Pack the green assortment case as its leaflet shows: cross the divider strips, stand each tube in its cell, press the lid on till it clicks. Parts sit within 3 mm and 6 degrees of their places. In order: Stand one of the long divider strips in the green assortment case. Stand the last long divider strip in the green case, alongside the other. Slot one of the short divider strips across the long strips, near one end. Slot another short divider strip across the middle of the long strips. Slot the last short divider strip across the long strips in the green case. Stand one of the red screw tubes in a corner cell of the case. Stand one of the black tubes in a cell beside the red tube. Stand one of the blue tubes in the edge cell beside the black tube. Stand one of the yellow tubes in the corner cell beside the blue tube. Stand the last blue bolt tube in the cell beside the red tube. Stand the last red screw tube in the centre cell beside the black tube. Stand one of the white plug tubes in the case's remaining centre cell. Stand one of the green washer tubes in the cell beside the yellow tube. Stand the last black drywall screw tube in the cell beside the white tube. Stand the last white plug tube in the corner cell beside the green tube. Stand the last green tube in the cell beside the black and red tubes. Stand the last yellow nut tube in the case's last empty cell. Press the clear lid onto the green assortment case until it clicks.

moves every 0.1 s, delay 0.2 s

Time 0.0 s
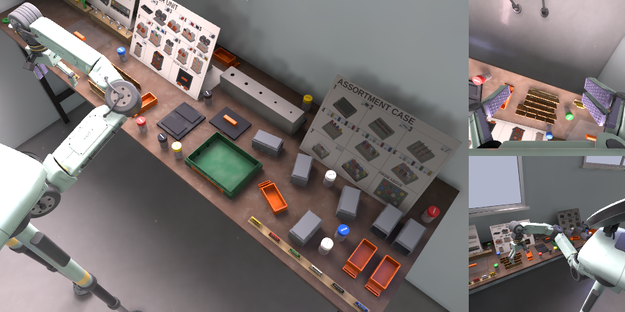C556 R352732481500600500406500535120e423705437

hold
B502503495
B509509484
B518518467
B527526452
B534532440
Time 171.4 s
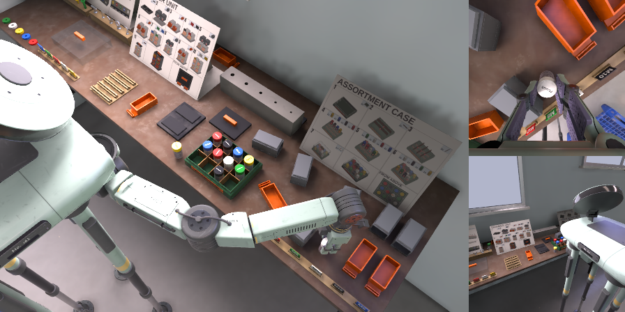C556 R574769354500600500508500400032e485720344

R500457501
R499462502
R499473500
R499486500
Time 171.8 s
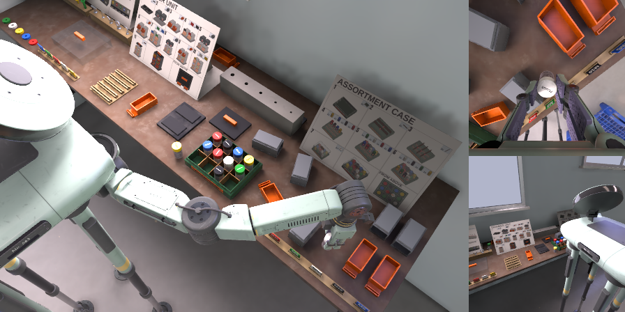C556 R574756354500600500508500400032e486714347

hold
hold
hold
hold
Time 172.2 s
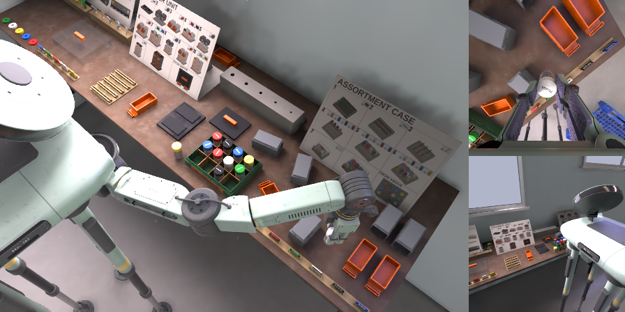C556 R574749355500600500508500400032e486710350

hold
R500500499
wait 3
R495495504
R488489510
R476484519
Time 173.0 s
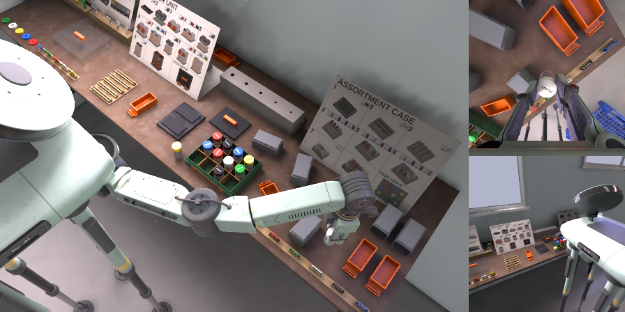C556 R574749354500600500508500400032e486710350

R466483527
R457489533
R451495537
R448500538e478502474
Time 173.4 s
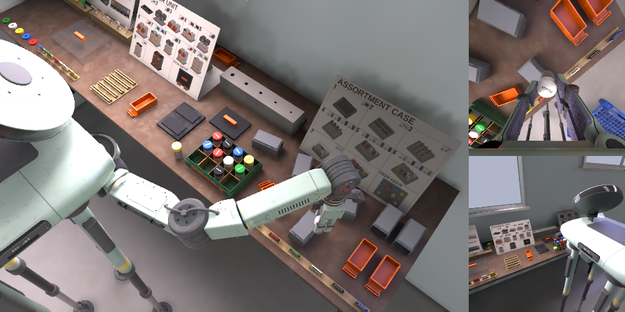C556 R563743363501600499508499400032e480707341

R447500538
R446500538
R444500539
R445500539
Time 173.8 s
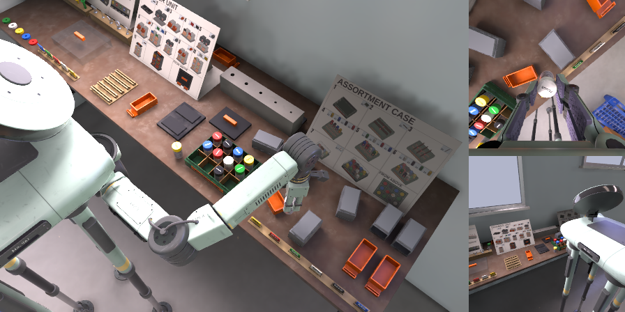C556 R542743378502600499508499400032e470707330

R448500538
R448499541
R450500541
R456507536
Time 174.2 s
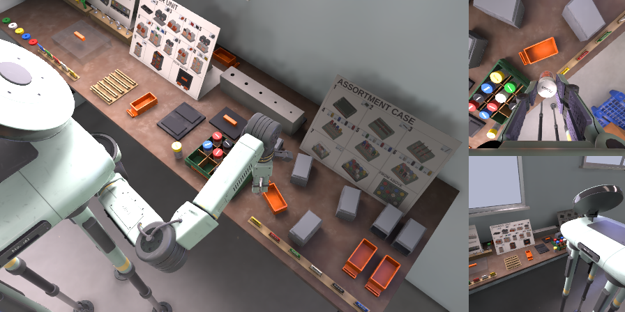C556 R520743393501600499508499400032e465704325

R464514529
R476518519
R485517512
R493510506
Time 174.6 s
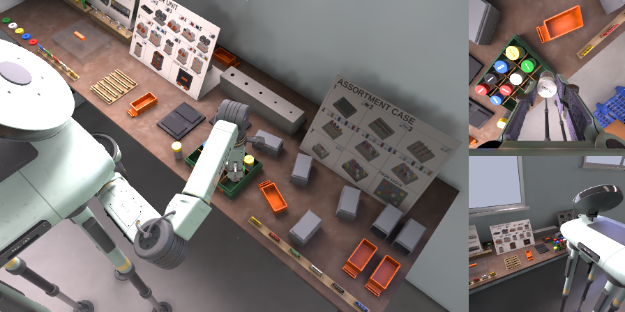C556 R503747406501600499508499400032e464702326

R498503502
R500500500
hold
R500502500
R500510501
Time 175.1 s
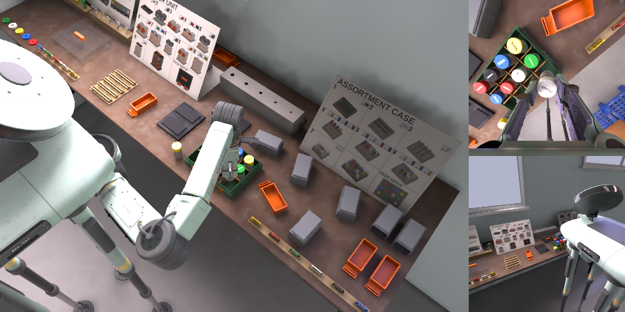C556 R500750408500600500508500400032e465703326

R500521502
R501531502
R501535501
R500531500
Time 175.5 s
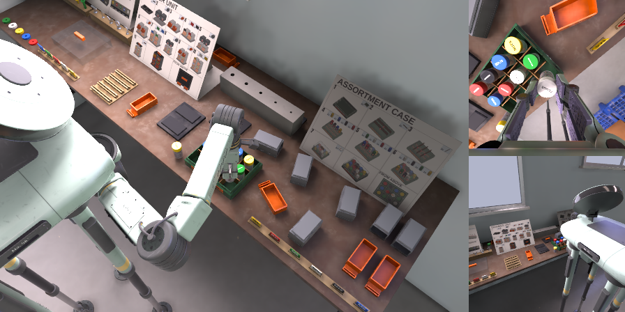C556 R500754409500600500508500400032e466705326

R500522500
R500511501
hold
R500500500
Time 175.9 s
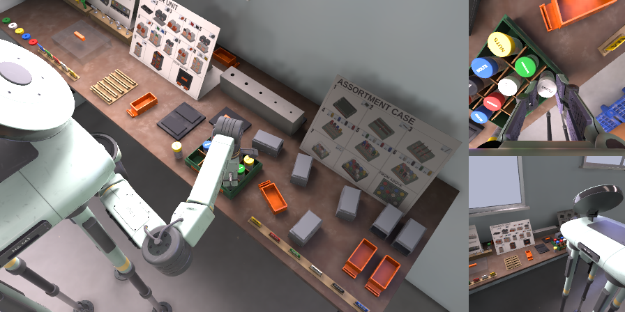C556 R500767409500600500508500400032e467710325

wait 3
R499500499
hold
R499501499
R499502499500500500515
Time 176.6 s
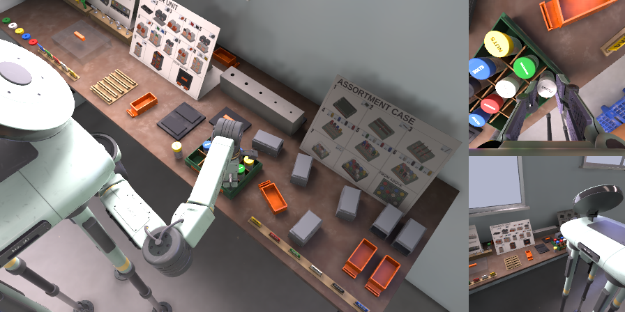C556 R500768409500600500508500400032e467711325

R499502499500500500511
hold
hold
hold
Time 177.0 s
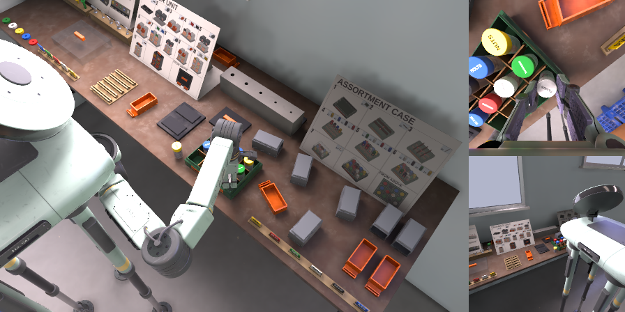C556 R499768408500600500508500400037e466711324

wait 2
R501498500
R500495500
R499487501
R498478502500500500513
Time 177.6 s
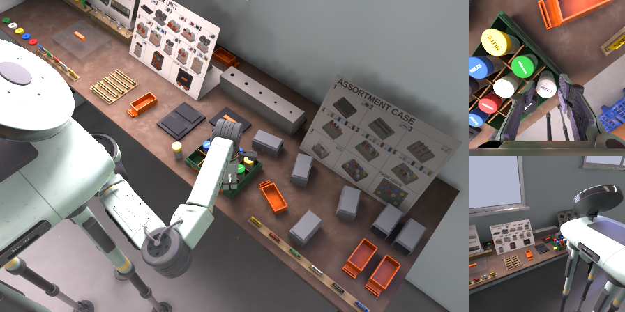C556 R500768408500600500508500400043e466711324

R497467505
R493460511
R482467527500500499500e509480517
R471478544500500498500
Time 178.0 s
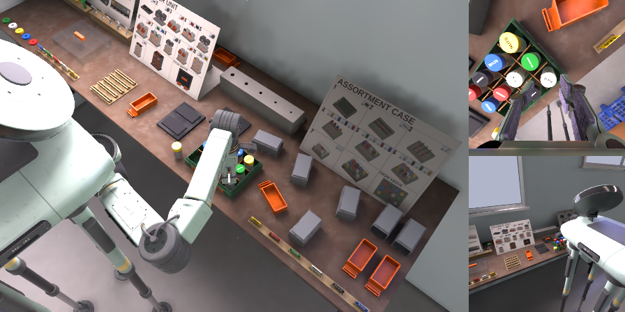C556 R499757410501600500508500400050e466707326

R463492553e526484536
R461499555500500499500e534495542
R460502557501499499500e537500550
R461501557501499498500e536501557
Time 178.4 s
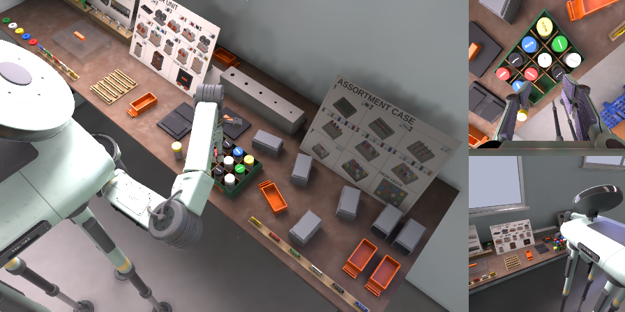C556 R486749427503600499508499400056e472698336

R462500557e532499563
R462500557501500499500e528501569
R462500558501500499500e522501573
R462500558501500499500e517504577
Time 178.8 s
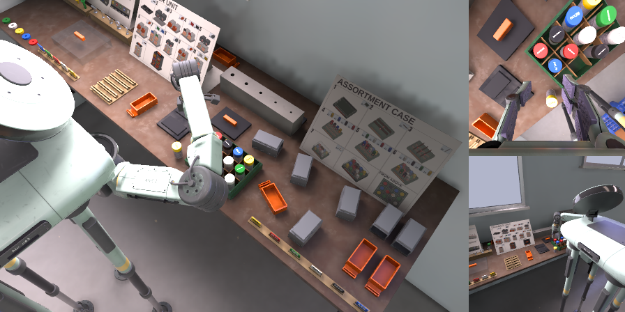C556 R470749450505600500509499400056e486697359

R462499559501500498500e507497576
R462500559e500499577
R462500555501500498500e495505574
R462500555e488502571
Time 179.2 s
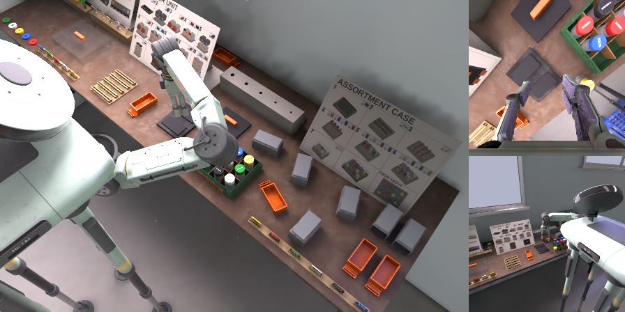C556 R454749474508600500508499400056e492697391

R463501555501500499500e480496566
R464501556501500498500e474494563
R463501555
R462500554501500498500
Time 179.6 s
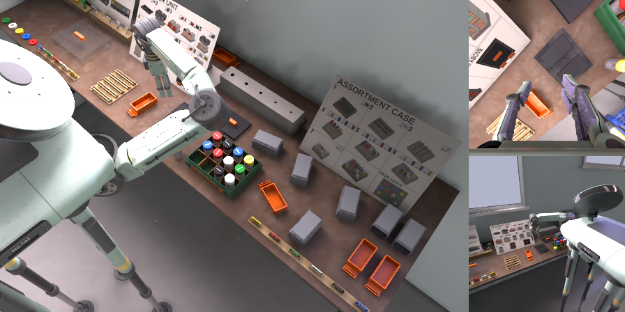C556 R438749496510600500508499400056e487696420

R464500552
R467500548502500499500
R476501537502500499500
R484500526
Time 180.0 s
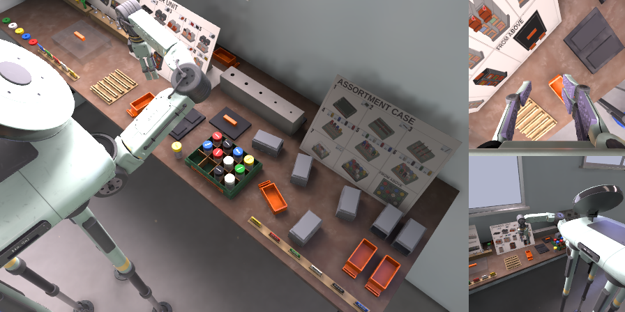C556 R423749517512599499508498400056e472695444

R494500513
R499500505
hold
hold
